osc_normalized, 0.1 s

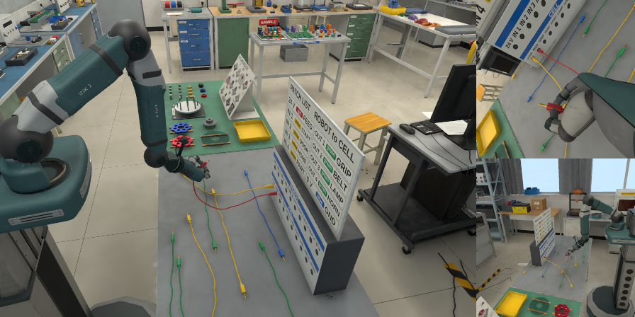R 508 214 184, 51 79 -34, 44 -58 -69, 2, tips 18 34 106, 18 57 108, 6 45 63. Base. Camera 354 -718 889, 24 78 -58, 96 -29 1

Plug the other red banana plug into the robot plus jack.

[0.167, -0.058, 0.002, 0.034, 0.032, -0.094, 1.00, 0.000, 0.000, 0.000, 0.000, 0.000, 0.000, 0.000, 0.000, 0.000, 0.000, 0.000, 0.000]
